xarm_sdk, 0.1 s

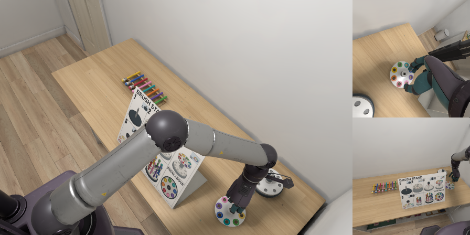R 553 -236 943, 19 15 -97, -92 -31 -23, 42, tips 15 18 125, 24 75 125, 6 75 125, -10 40 66, -21 39 60. Base. Camera 169 -339 1836, 39 48 -79, 78 -63 0
arm.set_servo_cartesian([553.3, -236.1, 942.7, -166.7, 4.3, -70.5])
arm.set_gripper_position(371)
arm.move_thumb(14.8, 18.1, 124.7)
arm.move_index(23.9, 74.8, 125.3)
arm.move_middle(6.2, 75.3, 124.9)
arm.move_ring(-9.6, 40.0, 66.3)
arm.move_little(-21.4, 39.2, 59.5)
base.move(0.0, 0.0, 0.0)

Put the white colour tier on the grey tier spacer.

arm.set_servo_cartesian([535.9, -229.6, 902.9, -179.0, 0.7, -85.1])
arm.move_thumb(14.8, 17.6, 124.7)
arm.move_index(23.9, 75.5, 125.2)
arm.move_middle(6.2, 76.1, 124.8)
arm.move_ring(-9.6, 39.9, 66.2)
arm.move_little(-20.8, 39.2, 58.9)
